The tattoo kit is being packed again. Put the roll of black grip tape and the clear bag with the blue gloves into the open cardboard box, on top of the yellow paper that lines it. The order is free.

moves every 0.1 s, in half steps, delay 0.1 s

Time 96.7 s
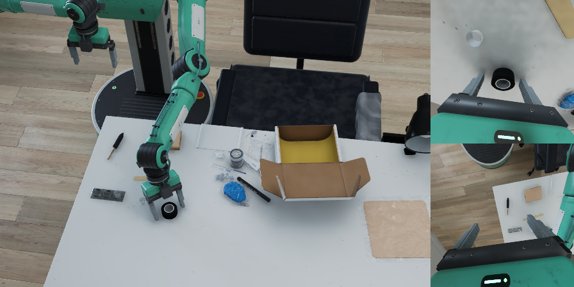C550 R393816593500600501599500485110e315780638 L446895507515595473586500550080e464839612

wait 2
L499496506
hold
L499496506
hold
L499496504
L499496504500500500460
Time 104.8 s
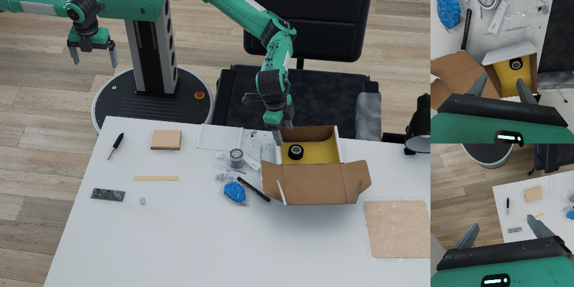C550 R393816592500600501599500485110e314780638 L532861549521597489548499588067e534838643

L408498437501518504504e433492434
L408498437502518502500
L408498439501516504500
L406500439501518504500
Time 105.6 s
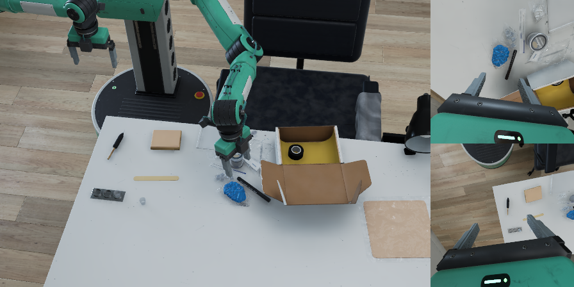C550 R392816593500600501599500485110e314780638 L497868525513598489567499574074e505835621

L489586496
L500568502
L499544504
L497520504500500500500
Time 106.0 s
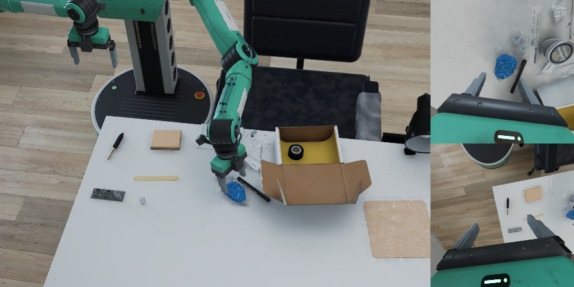C550 R393816593500600501599500484110e314780638 L496883524513598488567500574074e504842622

hold
hold
hold
L495514503
L493530505
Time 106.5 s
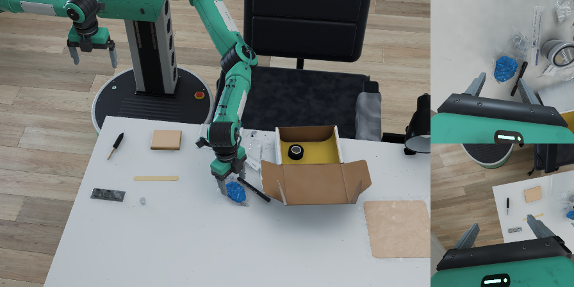C550 R393816593500600501599500484110e314780638 L496884524513598488567500574074e503843622

L493538505e494510501
L496534501
L500530502
L497524504
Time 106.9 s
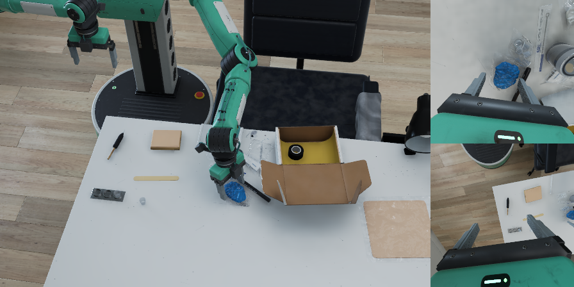C550 R393816593500600501599500484110e314780638 L495892524513598488567500574074e503845623

L499512504
hold
hold
hold
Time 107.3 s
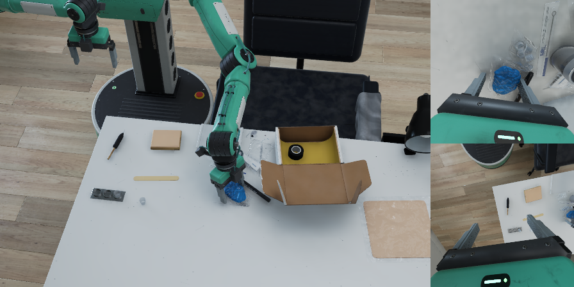C550 R393816593500600501599500485110e314780638 L495895524513598488567500574074e503846623

L500498502500500500460
L500500502500500500460
L498500502500500500460
L497498504500500500490
L497496504498500500490
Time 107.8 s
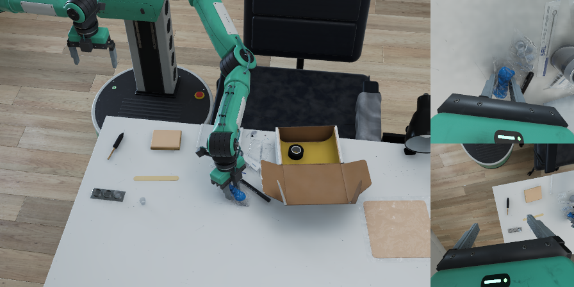C550 R393816593500600501599500484110e314780638 L495895524513599489567500574024e502846623

L499496504498500500490
L500496502500500500490
L500494502500500500490
L498480502500500500491
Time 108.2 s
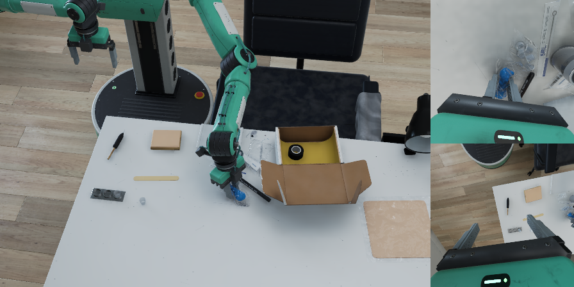C550 R393816593500600501599500484110e314780638 L495895524513598488567500574015e503846623

L499462504500500500492
L499438504500500500494
L499420506
L498408510
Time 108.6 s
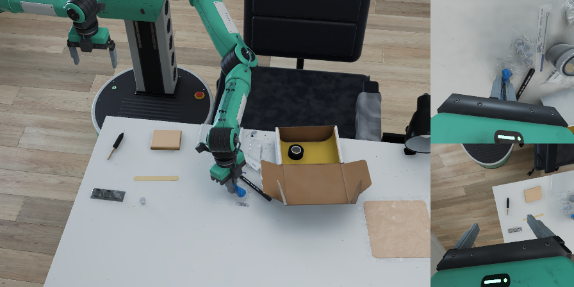C550 R393816593500600501599500485110e314780638 L495886524513598488567500574007e504843622

L498406512
L499414516
L497426516
L499446516
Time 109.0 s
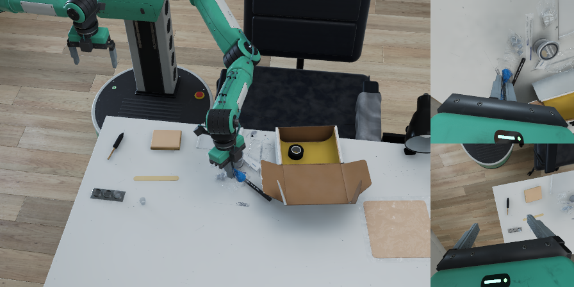C550 R393816593500600501599500484110e314780638 L495868526513598488567500574007e506837622

L498460512
L498480508
hold
hold
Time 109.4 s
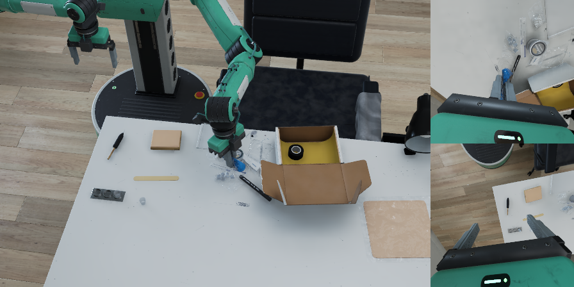C550 R393816593500600501599500484110e314780638 L495862528513598488567500574007e507835622

L520496510500508500500e517494507
L545494521500516500500
L575494533500524500500
L590496540500530500500
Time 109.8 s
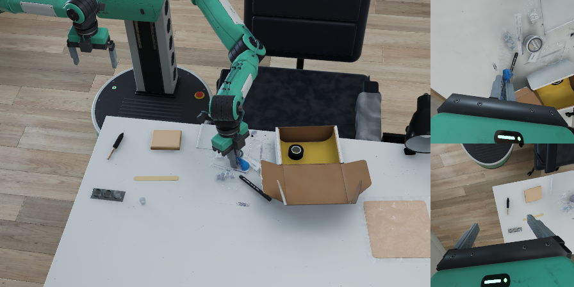C550 R393816593500600501599500485110e315780638 L501862530512598487573500569007e515835626

L601496544500532500500
L603496544500534500500
L603494544500536500500
L603494546500536500500
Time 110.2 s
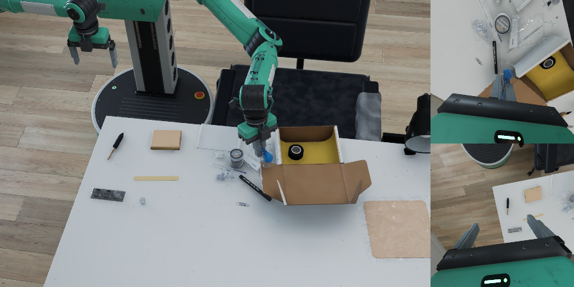C550 R393816593500600501599500484110e314780638 L522862539508598485587500549007e529836637

L605494547500534500500
L605496547500534498500
L603496544500534498500e542480547
L601496544500534500500
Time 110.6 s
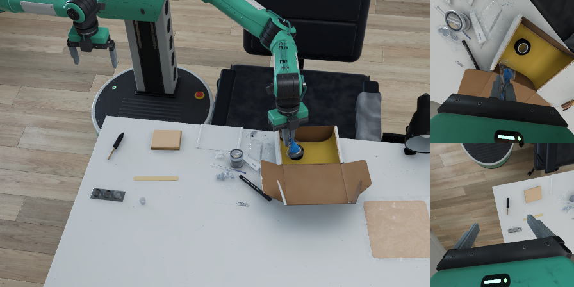C550 R393816593500600501599500485110e314780638 L542861547505598483596500529007e538834645

L592504540500534500500
L575522535500530498500
L552556524500520498500
L533584517
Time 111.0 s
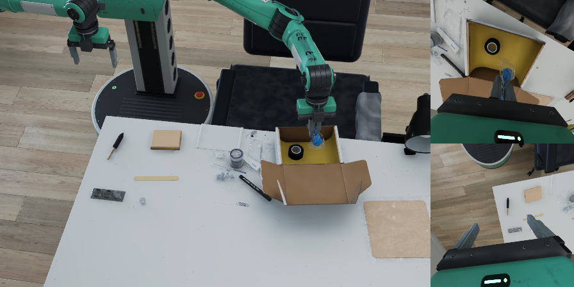C550 R393816593500600501599500485110e314780638 L562865555501599483600500503007e545832655

L515598509
L505590505
L498570502
L498550502
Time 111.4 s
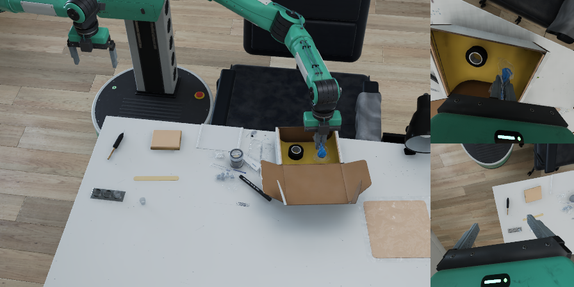C550 R393816593500600501599500484110e314780638 L566884557500599483600500502007e545838657

L498536502
L497528504
L497516504
hold
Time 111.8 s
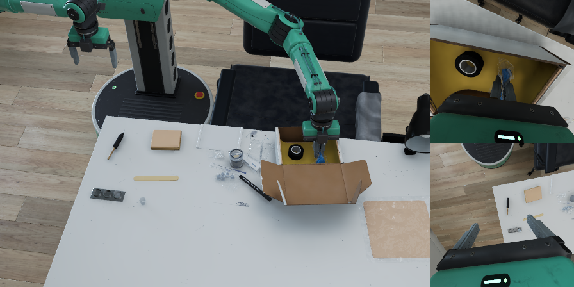C550 R393816593500600501599500485110e314780638 L566892557500599483600500502007e545840657

hold
hold
L500496502498500500540
L500494502498500500540
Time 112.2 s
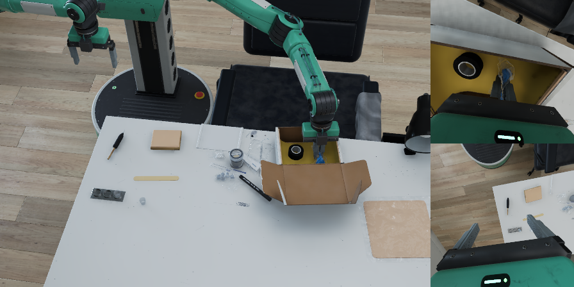C550 R393816593500600501599500484110e314780638 L566893557500598483600500502025e545840658

L500494502500500500523
hold
hold
L497494504
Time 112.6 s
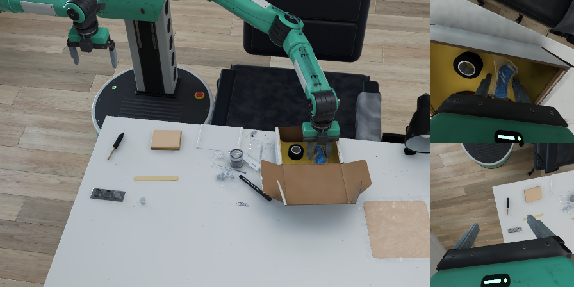C550 R393816593500600501599500484110e314780638 L566892556500599483600500502048e545840657

L497476504
L497454504
L498428502
L498410502
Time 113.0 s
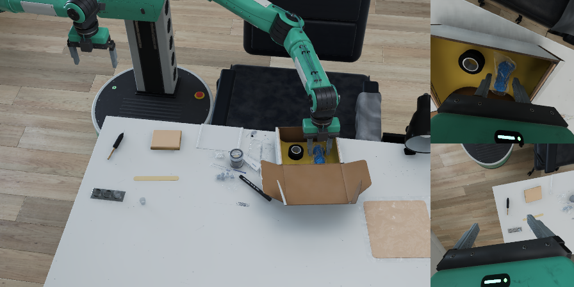C550 R393816593500600501599500484110e314780638 L566884557500598483600500502048e545838657

L497398504
L494396509500500500512e502464490
L486398520
L474404530500500500514
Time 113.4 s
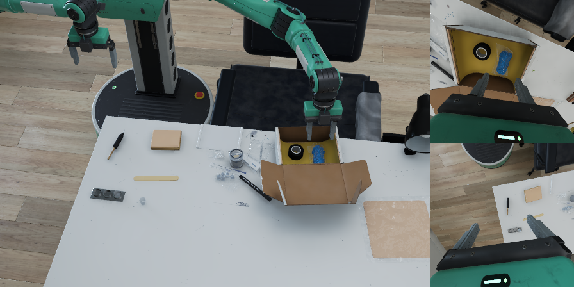C550 R393816593500600501599500485110e314780638 L564863558500598482600500502060e547831657

L466418540
L461432541500500500506
L469450535
L477468526
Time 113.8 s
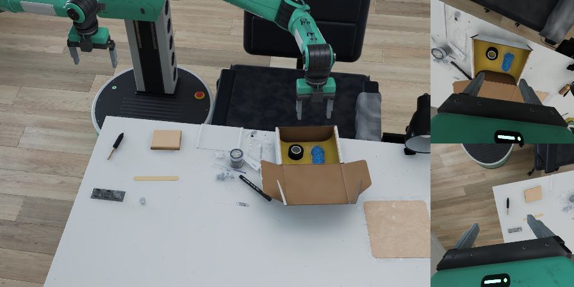C550 R393816593500600501599500484110e314780638 L558849565501598482600499502080e550827663

L487484514
hold
hold
hold
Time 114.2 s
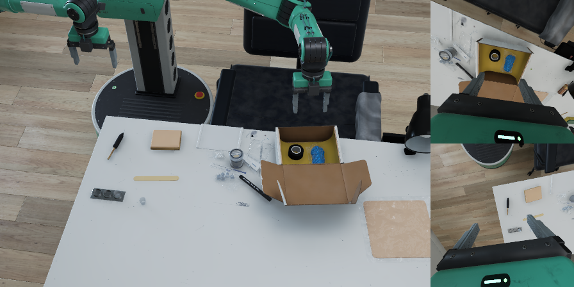C550 R393816593500600501599500484110e314780638 L556848567501598483600500502080e551827664

hold
hold
hold
hold
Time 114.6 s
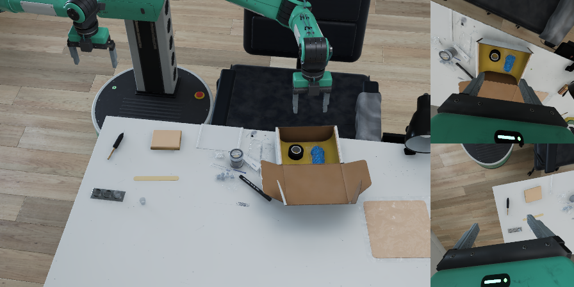C550 R393816593500600501599500485110e314780638 L556848567501598483600500502080e551827664

hold
hold
